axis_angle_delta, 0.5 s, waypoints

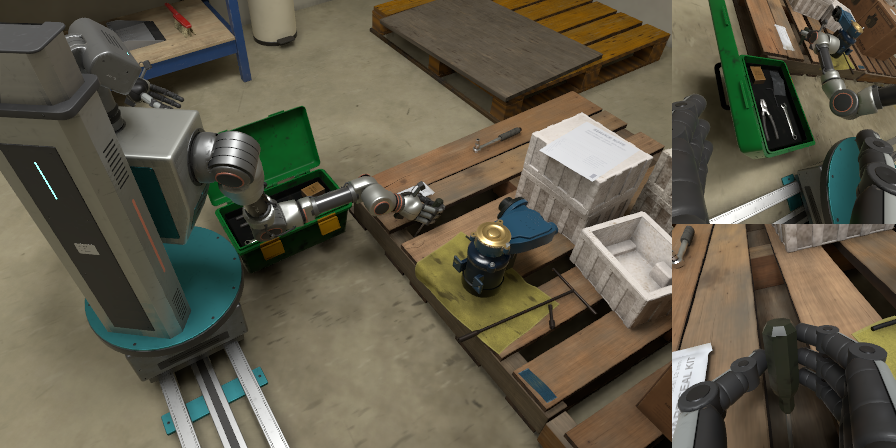R 430 -742 191, 43 -76 -48, -88 -47 -4, 21, tips 0 -21 145, 23 17 147, 0 18 147, -23 18 147. L 487 96 489, -3 -86 -51, -87 -23 43, 126, tips 0 76 145, 23 -74 147, 0 -74 147, -23 -74 147. Base. Camera -806 -661 1399, 68 13 -72, 15 -99 -4

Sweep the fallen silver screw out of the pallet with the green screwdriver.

right position: -0.6 -0.1 -0.2; rotation: 0.42 -0.70 -0.58 6.0; gripper: 0.7; thumb: 0.0 2.2 -0.9; index: 0.0 -1.3 -0.5; middle: 0.0 -1.2 -0.4; ring: 0.0 -1.2 -0.4
left position: 0.0 0.1 0.0
base: 0.0 0.0 0.0
